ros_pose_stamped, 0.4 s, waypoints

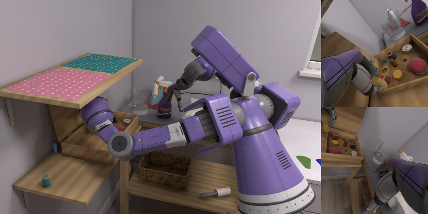R 413 76 183, 0 0 -100, 100 0 0, 96, tips 15 -12 123, 21 106 124, 4 106 125, -13 107 122. L 611 397 119, 21 -4 -98, -80 58 -19, 20, tips 16 -27 125, 24 -60 125, 7 -64 126, -10 -43 56. Base. Camera -486 836 676, 73 -56 -40, -58 -81 6
right_pose: {position: {x: 0.4132, y: 0.0757, z: 0.1832}, orientation: {x: 0.707, y: 0.707, z: 0.000, w: 0.000}}
right_gripper: {position: 0.0960}
right_thumb: {thumb_x: 0.0149, thumb_y: -0.0119, thumb_z: 0.1231}
right_index: {index_x: 0.0211, index_y: 0.1056, index_z: 0.1242}
right_middle: {middle_x: 0.0039, middle_y: 0.1062, middle_z: 0.1253}
right_ring: {ring_x: -0.0126, ring_y: 0.1067, ring_z: 0.1216}
left_pose: {position: {x: 0.6109, y: 0.3968, z: 0.1186}, orientation: {x: -0.456, y: 0.884, z: -0.066, w: 0.083}}
left_gripper: {position: 0.0199}
left_thumb: {thumb_x: 0.0156, thumb_y: -0.0272, thumb_z: 0.1248}
left_index: {index_x: 0.0236, index_y: -0.0602, index_z: 0.1251}
left_middle: {middle_x: 0.0067, middle_y: -0.0640, middle_z: 0.1259}
left_ring: {ring_x: -0.0099, ring_y: -0.0431, ring_z: 0.0563}
base: {forward: 0.0000, left: 0.0000, turn_left: 0.000}

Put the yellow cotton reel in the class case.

right_pose: {position: {x: 0.4133, y: 0.0755, z: 0.1831}, orientation: {x: 0.707, y: 0.707, z: 0.000, w: 0.000}}
left_pose: {position: {x: 0.6845, y: 0.3402, z: 0.1048}, orientation: {x: -0.428, y: 0.901, z: -0.030, w: 0.063}}
left_gripper: {position: 0.0051}
left_thumb: {thumb_x: 0.0157, thumb_y: -0.0386, thumb_z: 0.1219}
left_index: {index_x: 0.0227, index_y: -0.0557, index_z: 0.1237}
left_middle: {middle_x: 0.0064, middle_y: -0.0573, middle_z: 0.1238}
left_ring: {ring_x: -0.0099, ring_y: -0.0424, ring_z: 0.0565}
base: {forward: 0.0001, left: -0.0001, turn_left: 0.000}
